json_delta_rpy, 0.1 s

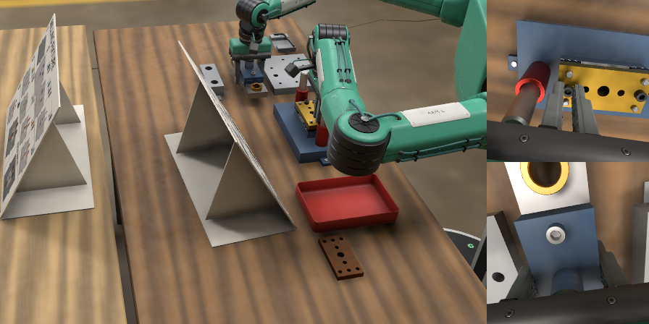R 701 -142 29, 0 0 -100, 92 39 0, 56. L 489 100 89, 0 0 -100, 34 -94 0, 11. Camera 508 1461 958, 9 -79 -61, -99 -16 5

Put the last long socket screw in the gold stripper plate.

{"right": {"grip": 0.42}, "left": {"rotation": {"roll": 0.0, "pitch": 0.0, "yaw": 11.9}, "grip": 0.23}}
